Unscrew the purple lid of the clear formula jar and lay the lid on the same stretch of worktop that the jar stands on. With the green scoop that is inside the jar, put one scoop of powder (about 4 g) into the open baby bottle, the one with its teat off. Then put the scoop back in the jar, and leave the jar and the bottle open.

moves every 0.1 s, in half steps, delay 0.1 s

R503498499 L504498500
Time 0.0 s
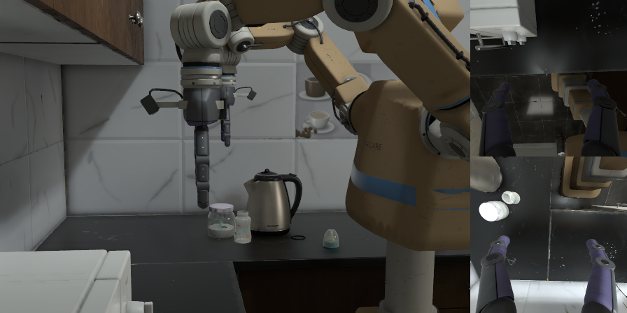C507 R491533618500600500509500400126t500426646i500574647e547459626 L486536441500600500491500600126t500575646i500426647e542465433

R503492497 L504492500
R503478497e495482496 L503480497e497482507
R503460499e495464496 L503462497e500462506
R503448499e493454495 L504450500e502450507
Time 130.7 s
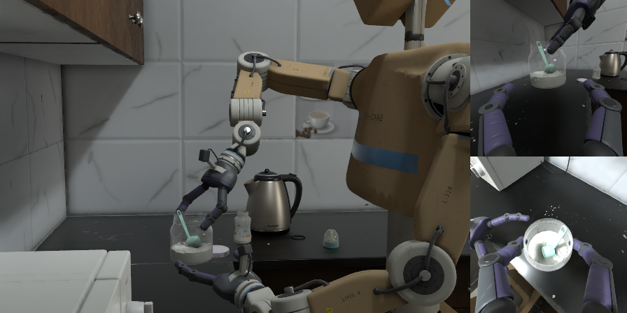C507 R475570529450572452431500572070t500456646i500542646e511486609 L485586510450486585586500551118t500567646i500433646e569567441

hold
hold
hold
hold
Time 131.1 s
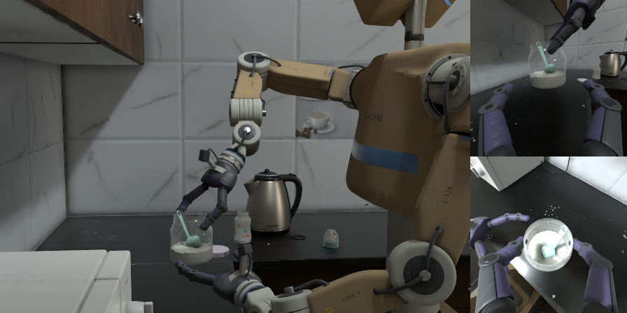C507 R475570529450572452431500572070t500456646i500542646e511486609 L485586510450486585586500551118t500567646i500433646e569567441

hold
hold
hold
hold
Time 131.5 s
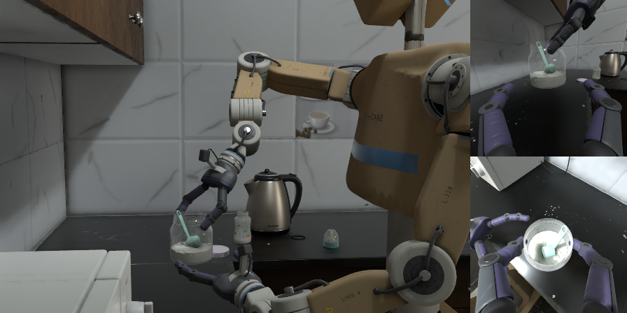C507 R475570529450572452431500572070t500456646i500542646e511486609 L485586510450486585586500551118t500567646i500433646e569567441

hold
hold
hold
hold
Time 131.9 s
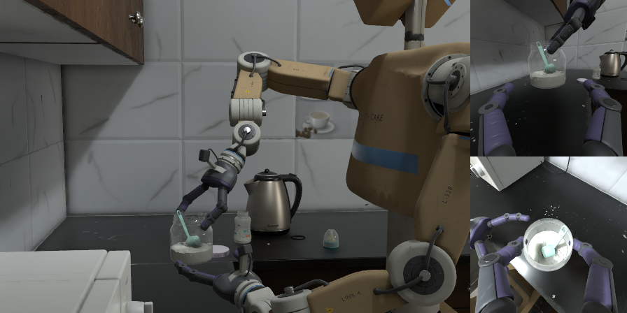C507 R475570529450572452431500572070t500456646i500542646e511486609 L485586510450486585586500551118t500567646i500433646e569567441

hold
hold
hold
hold
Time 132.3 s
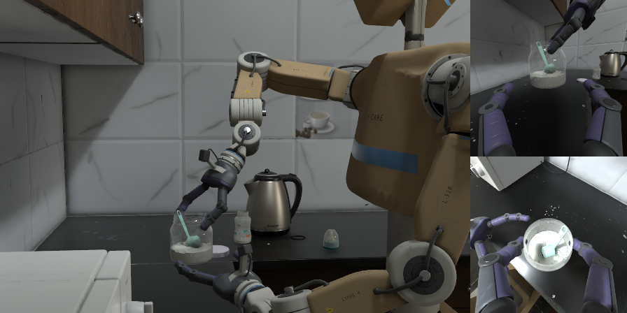C507 R475570529450572452431500572070t500456646i500542646e511486609 L485586510450486585586500551118t500567646i500433646e569567441

hold
hold
hold
hold
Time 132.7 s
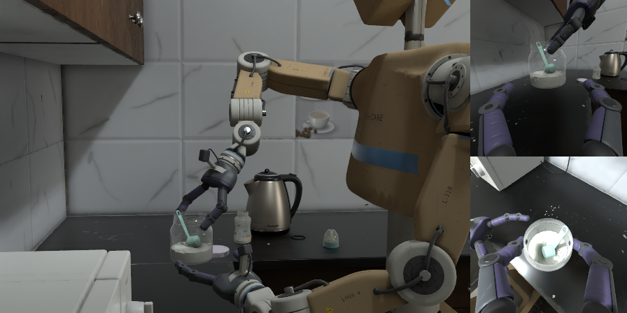C507 R475570529450572452431500572070t500456646i500542646e511486609 L485586510450486585586500551118t500567646i500433646e569567441

hold
hold
hold
hold
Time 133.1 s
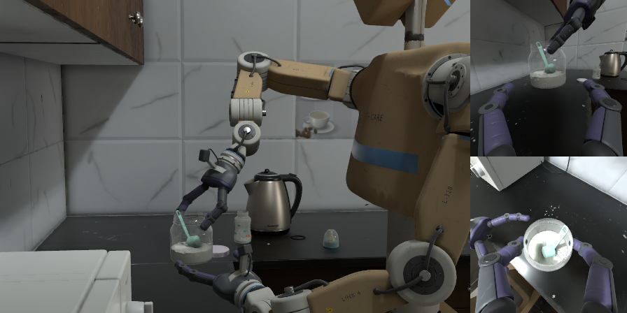C507 R475570529450572452431500572070t500456646i500542646e511486609 L485586510450486585586500551118t500567646i500433646e569567441

R500496506500502500500
R489496541500514500500
R474494580500528500500
R466494598500534500500e519512561
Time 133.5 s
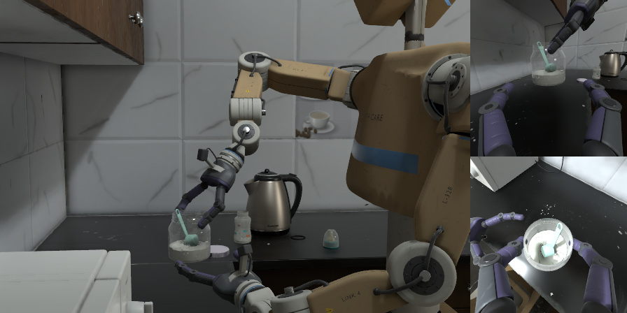C507 R473570534447572456436500577070t500456646i500542646e512486611 L485586510450486585586500551118t500567646i500433646e569567441

R465494602500534500500e520516559
R465496602500536500500e521508551
R464494600499534502500e519498539
R465494596501534503500e521508540
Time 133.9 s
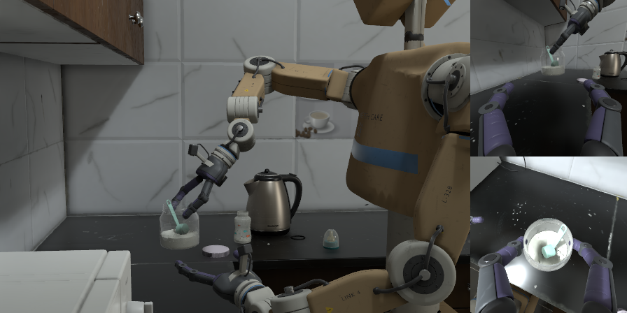C507 R465569556438572470457501590070t500456646i500542646e516488623 L485586510450486585586500551118t500567646i500433646e569567441

R466494598502536501500e523516541
R466494598500534500500
R463494602500536500500
R463494597502534501500
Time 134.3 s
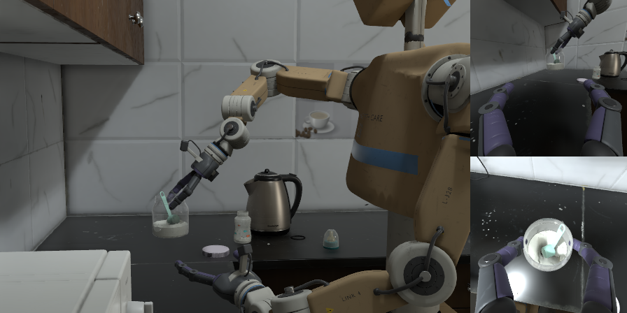C507 R457569577432572486480501598070t500456646i500542646e522490633 L485586510450486585586500551118t500567646i500433646e569567441

R463492597502536501500
R465492596502534501500
R468492599500536500500
R478494601500536500500e509498510
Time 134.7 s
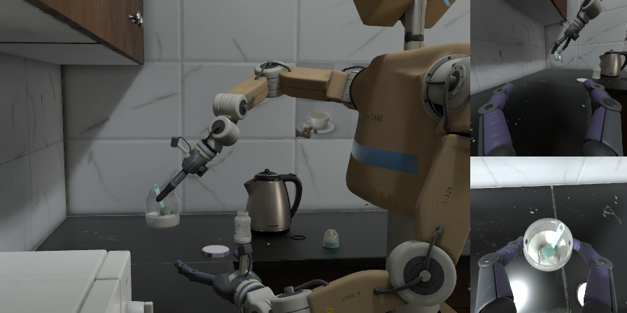C507 R449568599431572503505500600070t500456646i500542646e525490637 L485586510450486585586500551118t500567646i500433646e569567441

R491496602502536501500e507500509
R509496600502536501500e513502516
R528498601502536501500e521504523
R540496597500534500500e526502527
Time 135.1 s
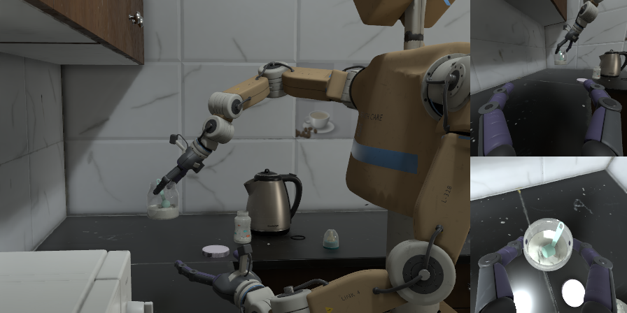C507 R448568621434572521531500595070t500456646i500542646e528490641 L485586510450486585586500551118t500567646i500433646e569567441

R544498596500532500500
R546498593502532501500e532516529
R546498593502534501500e529518526
R547498595502534501500
